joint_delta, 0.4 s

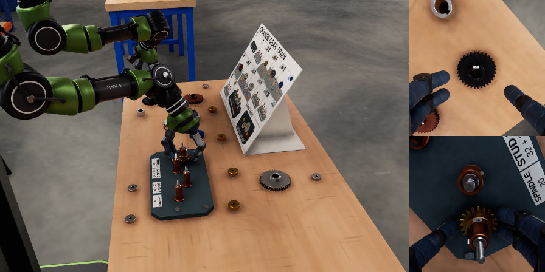R joints -36 9 73 -37 -66 -108, 493 4 32, -2 2 -100, -90 44 2, 44, tips 0 -30 146, 12 31 147, -12 30 147. L joints 22 0 91 -39 -102 -77, 393 418 77, 0 0 -100, -63 77 0, 63, tips 0 41 145, 12 -40 147, -12 -40 147. Torso joints 845. Base. Camera 469 -949 698, 7 84 -53, 99 -10 -2

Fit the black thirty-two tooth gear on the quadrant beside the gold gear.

R500500500500500500509t500495500i500503500m500504500 L500500500500500500514t500510502i500490502m500490502 B500500500
